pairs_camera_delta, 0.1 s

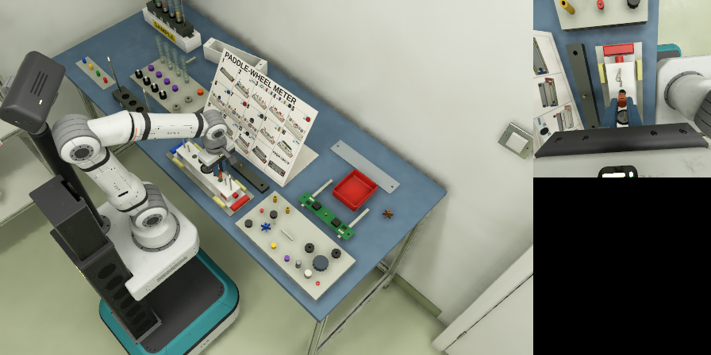R -153 -23 1552, 0 56 83, -72 57 -39, 15. Base. Camera 1356, 0 -56 -83

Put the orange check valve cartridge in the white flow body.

position x=+0 y=+6 z=+8 rotation rx=+0.0 ry=+0.1 rz=-0.1 grip=-4 | base forward=+0 left=+0 turn_left=+0.0
